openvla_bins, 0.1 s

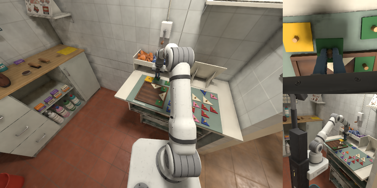R 151 -162 899, 0 65 76, 93 28 -24, 10. Base. Camera 662, 0 -65 -76

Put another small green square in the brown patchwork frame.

109 136 124 128 126 126 1 128 128 128
